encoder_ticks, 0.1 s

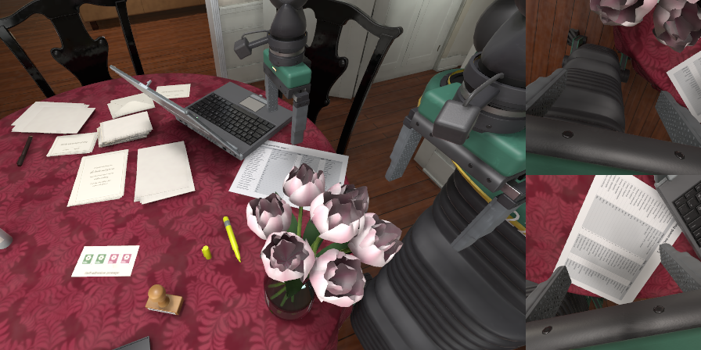R joints 34 20 1 125 0 35 -33, 350 -390 187, 0 0 -100, 0 -100 0, 110. L joints -25 11 23 118 -5 52 51, 307 -60 272, 0 0 -100, 0 -100 0, 110. Torso joints 660. Camera 590 65 590, -25 -61 -75, -92 40 -2
2436,2271,2054,3469,2044,2451,1669,110,1759,2173,2307,3395,1986,2634,2631,110,660

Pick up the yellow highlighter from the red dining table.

2436,2271,2055,3468,2045,2453,1669,106,1759,2174,2307,3394,1986,2635,2631,110,660
